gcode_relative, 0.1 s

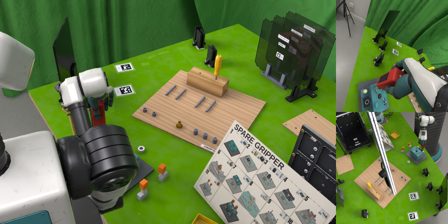R 502 -267 275, -1 0 -100, 95 -30 -1, 36, tips 14 22 124, 21 72 126, 4 74 126, -12 62 121, -28 67 109. Base. Camera -435 -99 1088, 69 -31 -66, -39 -92 3

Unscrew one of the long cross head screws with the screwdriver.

G91 G1 X0.3 Y0.2 Z0.5 A0.0 B0.0 C0.0 S20.7
